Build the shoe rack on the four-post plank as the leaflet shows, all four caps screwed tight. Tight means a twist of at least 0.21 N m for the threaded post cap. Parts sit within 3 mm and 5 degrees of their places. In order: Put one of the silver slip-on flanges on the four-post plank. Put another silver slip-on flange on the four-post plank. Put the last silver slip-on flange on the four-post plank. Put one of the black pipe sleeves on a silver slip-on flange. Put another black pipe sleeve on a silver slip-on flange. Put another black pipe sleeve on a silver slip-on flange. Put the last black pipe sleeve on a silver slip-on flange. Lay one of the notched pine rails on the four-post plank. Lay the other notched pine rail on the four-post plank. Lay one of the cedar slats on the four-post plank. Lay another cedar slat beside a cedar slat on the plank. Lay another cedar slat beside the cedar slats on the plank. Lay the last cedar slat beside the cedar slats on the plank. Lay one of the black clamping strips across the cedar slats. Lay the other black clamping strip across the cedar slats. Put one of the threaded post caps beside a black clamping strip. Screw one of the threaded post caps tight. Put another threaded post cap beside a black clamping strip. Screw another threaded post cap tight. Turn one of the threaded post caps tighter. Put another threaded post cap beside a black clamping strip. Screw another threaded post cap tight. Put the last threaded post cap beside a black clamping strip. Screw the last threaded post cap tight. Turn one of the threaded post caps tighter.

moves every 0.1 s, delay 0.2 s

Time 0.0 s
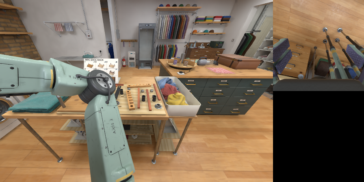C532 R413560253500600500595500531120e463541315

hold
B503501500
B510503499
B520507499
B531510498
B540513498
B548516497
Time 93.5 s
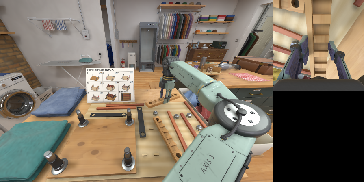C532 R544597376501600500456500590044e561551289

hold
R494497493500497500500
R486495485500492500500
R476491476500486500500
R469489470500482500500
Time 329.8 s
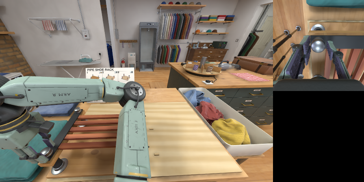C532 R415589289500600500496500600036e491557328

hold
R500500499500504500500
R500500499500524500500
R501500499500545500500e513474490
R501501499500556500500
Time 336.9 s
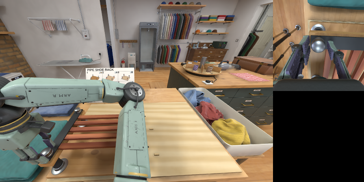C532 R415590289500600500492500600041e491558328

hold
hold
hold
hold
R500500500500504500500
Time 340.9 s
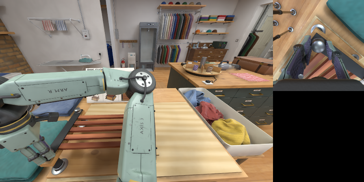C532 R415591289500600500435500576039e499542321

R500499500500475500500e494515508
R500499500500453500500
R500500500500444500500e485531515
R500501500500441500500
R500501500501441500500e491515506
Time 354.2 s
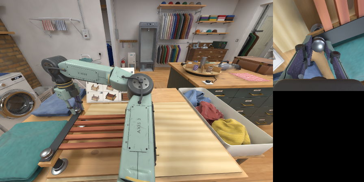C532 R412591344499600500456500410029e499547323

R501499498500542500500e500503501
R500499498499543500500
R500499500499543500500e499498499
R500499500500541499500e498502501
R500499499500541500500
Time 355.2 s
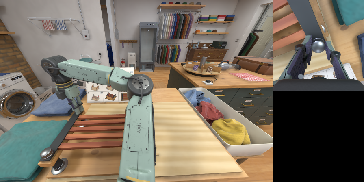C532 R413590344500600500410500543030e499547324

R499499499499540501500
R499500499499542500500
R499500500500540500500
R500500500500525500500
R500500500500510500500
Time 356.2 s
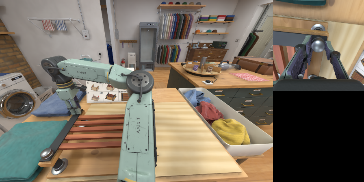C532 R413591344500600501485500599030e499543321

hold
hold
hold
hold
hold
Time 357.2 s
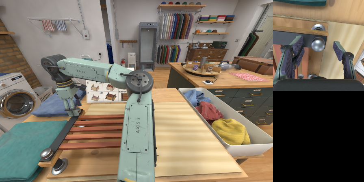C532 R413589344500600500485500599070e499543321

R500482500
R499488500
R499494500
hold
hold
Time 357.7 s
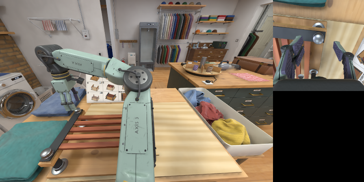C532 R413580344500600500485500599070e497539319

hold
hold
hold
hold
hold
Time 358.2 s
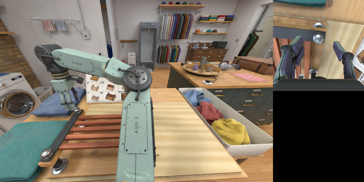C532 R413580344500600500485500599070e497539319

hold
hold
hold
hold
hold
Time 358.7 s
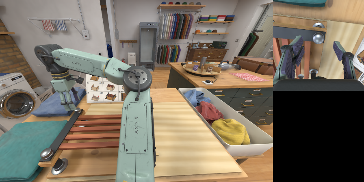C532 R413580344500600500485500599070e497539319

done
